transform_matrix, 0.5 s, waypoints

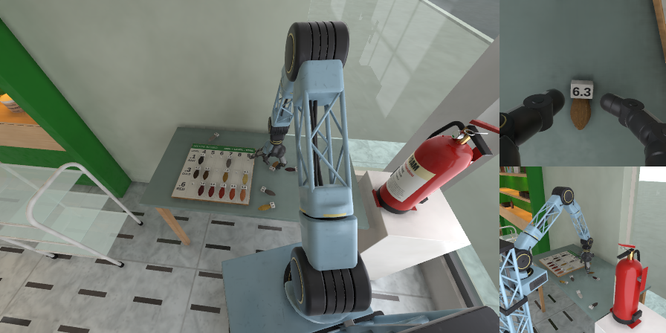R 676 -100 47, 0 0 -100, 72 69 0, 38, tips 0 -32 176, 30 124 157, 0 29 178, -30 122 160. Camera 14 186 916, 61 -14 -78, -23 -97 0
matrix: -0.694 0.720 -0.002 0.676 0.720 0.694 0.001 -0.100 0.002 -0.001 -1.000 0.047; gripper: 0.038; thumb: 0.000 -0.032 0.176; index: 0.030 0.124 0.157; middle: 0.000 0.029 0.178; ring: -0.030 0.122 0.160

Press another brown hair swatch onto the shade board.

matrix: -0.694 0.720 0.000 0.676 0.720 0.694 0.001 -0.100 0.001 0.000 -1.000 0.024; gripper: 0.026; thumb: 0.000 -0.025 0.176; middle: 0.000 0.022 0.178; ring: -0.030 0.125 0.156
